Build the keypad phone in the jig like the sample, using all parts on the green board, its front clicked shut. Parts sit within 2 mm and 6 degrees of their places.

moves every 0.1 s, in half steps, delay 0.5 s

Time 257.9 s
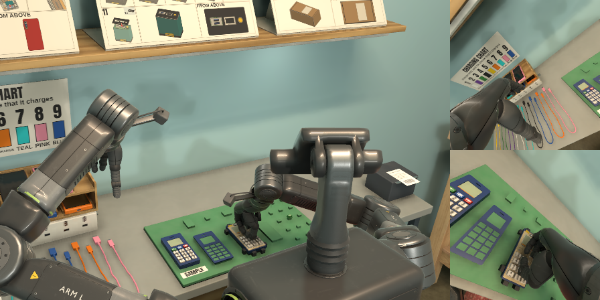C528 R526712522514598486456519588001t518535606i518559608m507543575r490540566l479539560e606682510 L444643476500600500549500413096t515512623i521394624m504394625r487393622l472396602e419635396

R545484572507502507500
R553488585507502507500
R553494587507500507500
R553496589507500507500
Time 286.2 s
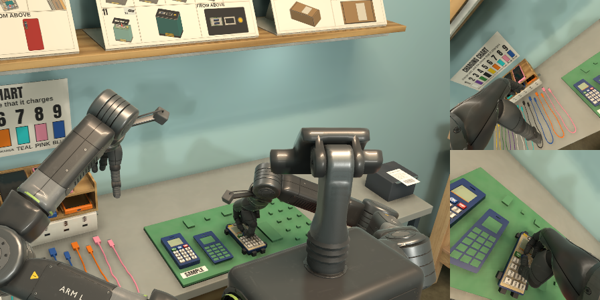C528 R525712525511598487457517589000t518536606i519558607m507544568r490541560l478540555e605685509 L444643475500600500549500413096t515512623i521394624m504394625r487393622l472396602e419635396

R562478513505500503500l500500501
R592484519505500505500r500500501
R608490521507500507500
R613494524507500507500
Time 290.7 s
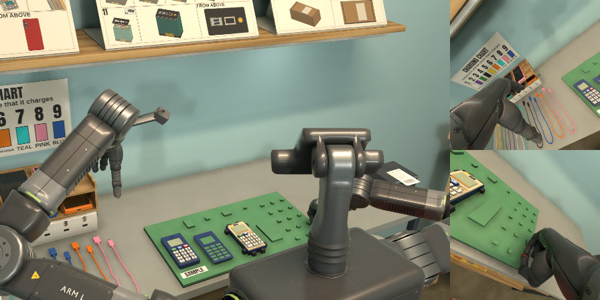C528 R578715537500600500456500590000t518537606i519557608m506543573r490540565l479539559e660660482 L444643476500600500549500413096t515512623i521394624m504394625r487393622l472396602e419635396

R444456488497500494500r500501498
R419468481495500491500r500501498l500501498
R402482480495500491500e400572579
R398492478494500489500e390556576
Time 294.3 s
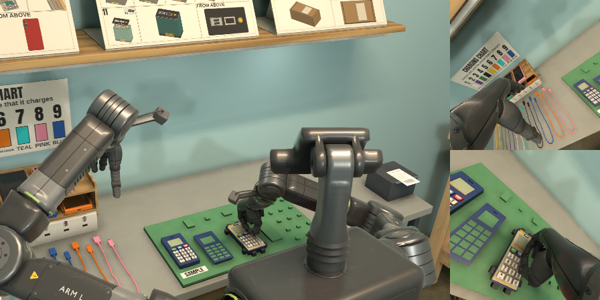C528 R528712526513598488454517587000t518537606i519555607m506543568r490541560l478540555e608685508 L444643475500600500549500413096t515512623i521394624m504394625r487393622l472396602e419634396

hold
hold
hold
Rt500499500i500501499
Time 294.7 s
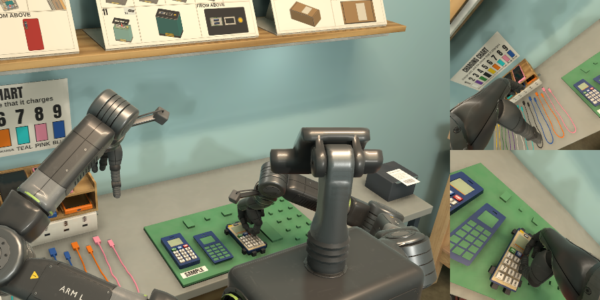C528 R528712526513598487454517587000t518538606i519555608m507543569r490541562l478540556e609685508 L444643476500600500549500413096t515512623i521394624m504394625r487393622l472396602e419634396

Rt500497500i500503499
hold
Ri499502500
hold
R500498500
R498498502
R499496504
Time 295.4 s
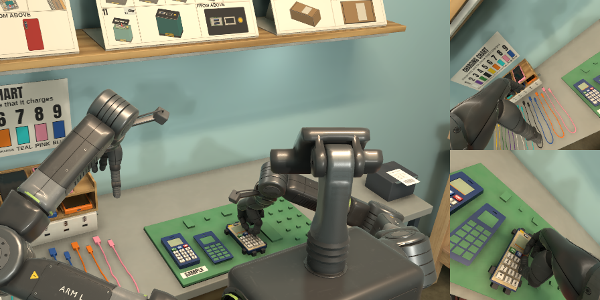C528 R528712526513598487454517587000t518537606i519557607m506543574r490540567l479539560e609685508 L444643476500600500549500413096t515512623i521394624m504394625r487393622l472396602e419634396

hold
R500498500
hold
R500492498
R502480498
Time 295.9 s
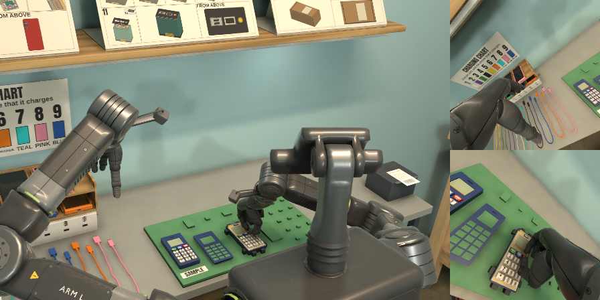C528 R528712527513598487454517587001t518535606i518559607m506543574r490540567l479539560e608685508 L444643475500600500549500413096t515512623i521394624m504394625r487393622l472396602e419634396

R495470495500488502500
R488470490501468504500
R477474483499444508500
R467482478499424510500
R462492475500414512500
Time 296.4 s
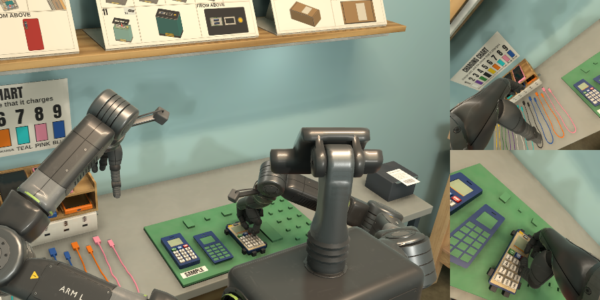C528 R528712527513598487454517587001t518535606i518559607m506543574r490540567l479539560e608685508 L444643476500600500549500413096t515512623i521394624m504394625r487393622l472396602e419634396

R462496475500408514500
R462496475500408514500
R462492475498408514500
R460488473498408514500
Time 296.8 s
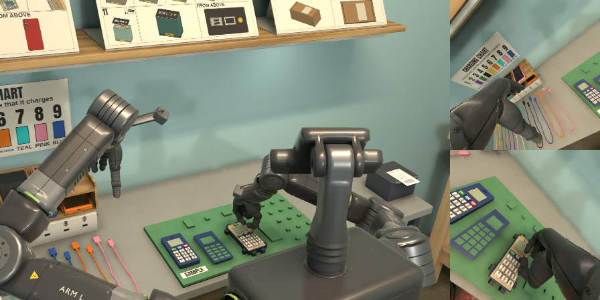C528 R525706526513599490436516575001t518535606i518559607m506543574r490540567l479539560e608683509 L444643475500600500549500413096t515512623i521394624m504394625r487393622l472396602e419634396

R460486475500408514500
R467488478500422512500
R477490483499442510500
R488494490501468506500
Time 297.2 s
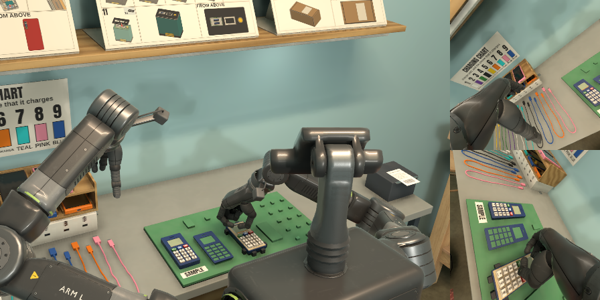C528 R517706521509600497403510524001t518535606i518559607m506543574r490540567l479539560e608684509 L444643476500600500549500413096t515512623i521394624m504394625r487393622l472396602e419634396

hold
R502498500500498500500
hold
R502498500
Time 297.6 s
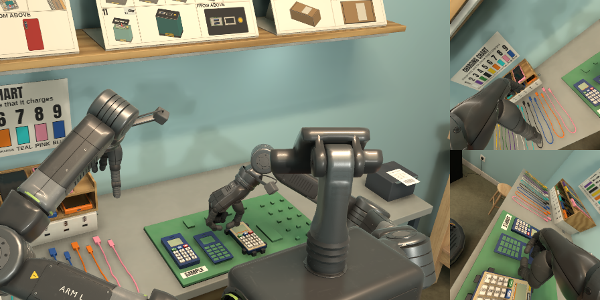C528 R509704516501600499407501463001t518535606i518559607m506543574r490540567l479539560e598684510 L444644476500600500549500413096t515512623i521394624m504394625r487393622l472396602e419634396

hold
hold
Rt500500501i500500502m500500501
Rt500495506i499507508m499501506
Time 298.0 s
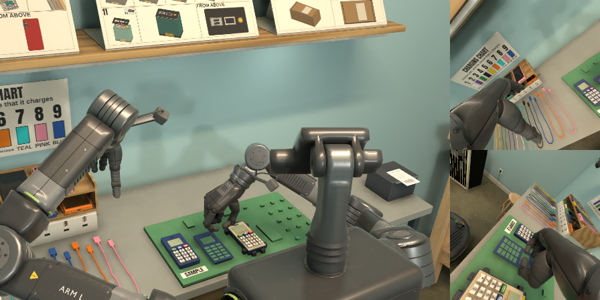C528 R507703515499600499413498450001t518535606i518559607m506543574r490540567l479539560e595684510 L444643475500600500549500413096t515512623i521394624m504394625r487393622l472396602e419634396

Rt500483515i498521516m499504524
Rt500467518i503537516m498528545
Rt501460511i505537508m498551543
Rt499472503i505522501m499558526
Rt497485498i504510498m502534507
Rt497494498m503518500
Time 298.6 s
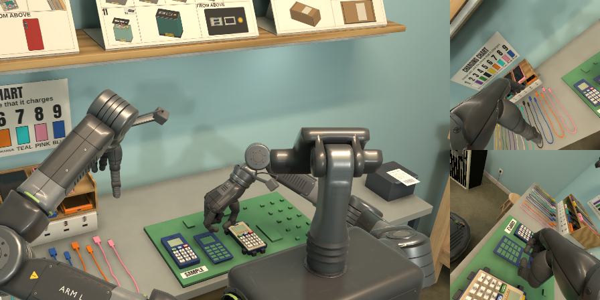C528 R507703515499600499413498450006t518532610i518563613m506543577r490540567l479539560e595684510 L444643475500600500549500413096t515512623i521394624m504394625r487393622l472396602e419634396

hold
R499500496t499505501i501497501m501497500
R484506490t500512501i500491501m500488500
R469514482t500516501i500488501
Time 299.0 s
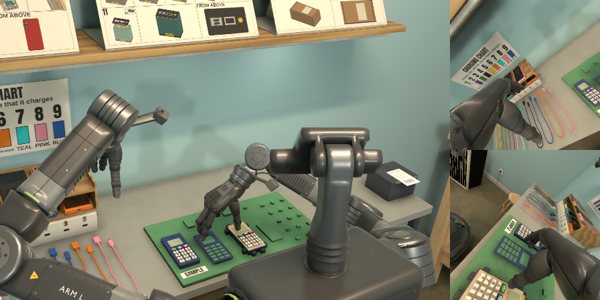C528 R507703515499600499413498450092t518492624i522603625m504596626r490540567l479539560e595684510 L444643475500600500549500413096t515512623i521394624m504394625r487393622l472396602e419634396

R474524486t500511500i500489500m500489500
R491530493t500504500i500497500m500495500
R502530498t500501500i500497500m500496500
R504526499i500497500
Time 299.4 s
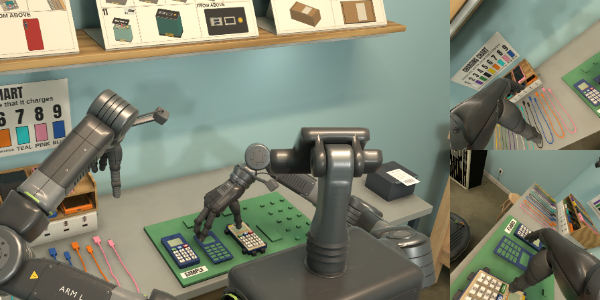C528 R507703515499600499413498450096t515491624i524604625m507602625r490540567l479539560e595684510 L444643475500600500549500413096t515512623i521394624m504394625r487393622l472396602e419634396

R502520500
R502514500
R502506498
hold
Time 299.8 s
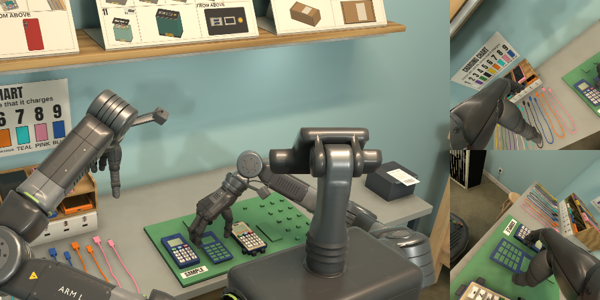C528 R502709513499600499413499450072t515504624i523592626m506590625r490540567l479539560e592686509 L444644475500600500549500413096t515512623i521394624m504394625r487393622l472396602e419634396

hold
R502498500
hold
Rt500505500i500497500m500495500
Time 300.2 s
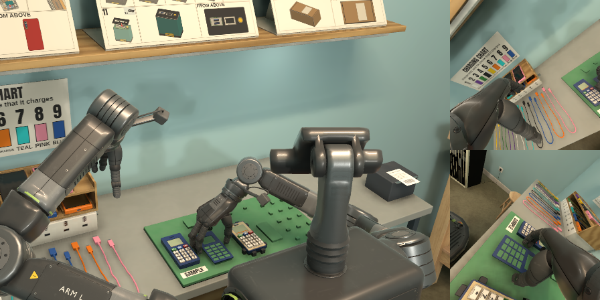C528 R502713513499600499413498450070t515504624i523589626m506589625r490540567l479539560e593688508 L444643475500600500549500413096t515512623i521394624m504394625r487393622l472396602e419634396

hold
Rt500505500i500497500m500495500
Rt500504500i500496500m500496500
Rt500504500
Ri500496500
Ri500500499r500500499
Rt500506500i500499500m500496500r500500497l500500498
